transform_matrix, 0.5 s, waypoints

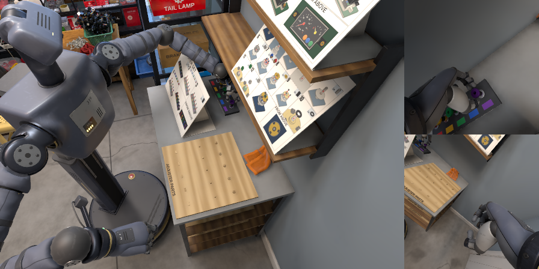R 441 -300 352, 0 0 -100, 76 65 0, 11, tips 17 28 107, 17 66 108, 6 43 74, -10 40 66, -21 39 60. L 514 560 78, -12 -8 -99, -84 -53 15, 30, tips 15 -25 124, 24 -69 126, 7 -69 125, -10 -41 64, -22 -40 58. Base. Camera 661 -401 1082, -19 55 -81, 95 31 -1
right matrix: -0.648 0.762 -0.003 0.441 0.762 0.648 0.004 -0.300 0.006 0.000 -1.000 0.352; gripper: 0.011; thumb: 0.017 0.028 0.107; index: 0.017 0.066 0.108; middle: 0.006 0.043 0.074; ring: -0.010 0.040 0.066; little: -0.021 0.039 0.060
left matrix: 0.536 -0.835 -0.122 0.514 -0.844 -0.530 -0.080 0.560 0.003 0.146 -0.989 0.078; gripper: 0.030; thumb: 0.015 -0.025 0.124; index: 0.024 -0.069 0.126; middle: 0.007 -0.069 0.125; ring: -0.010 -0.041 0.064; little: -0.022 -0.040 0.058
base: 0.000 0.000 0.000

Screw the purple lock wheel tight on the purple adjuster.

right matrix: -0.648 0.762 -0.003 0.442 0.762 0.648 0.005 -0.300 0.006 0.000 -1.000 0.352; gripper: 0.012; middle: 0.006 0.043 0.073; little: -0.021 0.039 0.059
left matrix: 0.998 0.059 0.009 0.514 0.060 -0.988 -0.140 0.562 0.001 0.140 -0.990 0.075; thumb: 0.014 -0.025 0.124; ring: -0.010 -0.040 0.066; little: -0.021 -0.039 0.059
